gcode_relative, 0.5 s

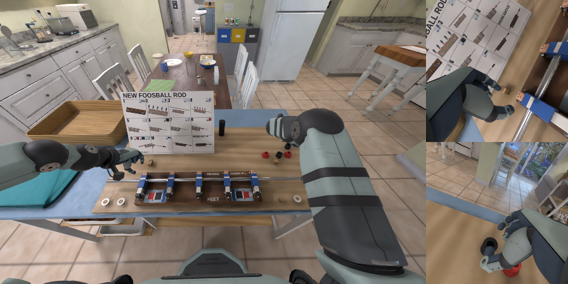R 619 -411 873, 43 -12 -90, -26 -97 0, 24, tips 13 14 90, 13 64 92, 5 37 63, -8 34 56. L 447 286 937, -1 0 -100, -94 35 1, 22, tips 13 -15 104, 13 -63 105, 5 -36 62, -9 -34 55. Base. Camera 134 -1 1412, 68 -2 -74, -2 -100 0

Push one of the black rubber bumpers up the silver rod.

T1 G91 G1 X0.3 Y0.5 Z-11.7 A0.0 B0.0 C0.0 S23.2
